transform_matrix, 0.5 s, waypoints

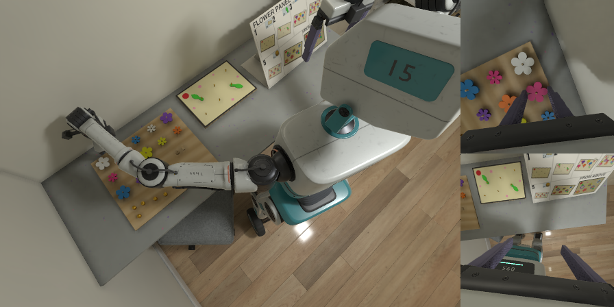R 290 -93 373, 0 0 -100, 0 -100 0, 128. L 444 672 30, 0 0 -100, 100 -1 0, 53. Base. Camera -86 390 930, 33 -13 -94, -43 -90 -2
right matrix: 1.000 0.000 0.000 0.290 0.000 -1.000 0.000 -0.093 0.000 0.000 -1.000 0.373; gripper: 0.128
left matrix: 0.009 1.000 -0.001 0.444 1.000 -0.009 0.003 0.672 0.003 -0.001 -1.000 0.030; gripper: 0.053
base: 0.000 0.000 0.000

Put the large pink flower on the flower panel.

left matrix: 0.112 0.994 0.000 0.445 0.994 -0.112 0.001 0.649 0.001 0.000 -1.000 0.058; gripper: 0.044
